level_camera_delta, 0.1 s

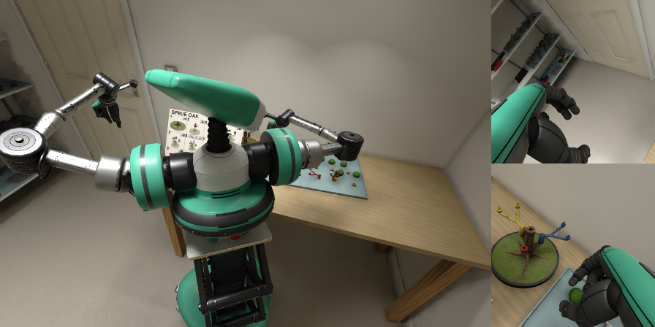R 144 707 1101, -26 96 -1, -3 0 100, 12, tips 15 28 125, 15 67 126, 7 43 72, -10 41 65, -22 40 59. L -540 504 872, 0 100 0, 74 0 -67, 45, tips 15 -16 124, 24 -76 125, 6 -77 125, -10 -40 66, -21 -39 59. Base. Camera 835, 2 63 77, 100 -3 0

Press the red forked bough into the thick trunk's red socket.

R541508468499505495501t500500500i500500500m499500502r500500501l501500501 L500500500500500500501t500500500i500500500r500500500l500500500 B500500500
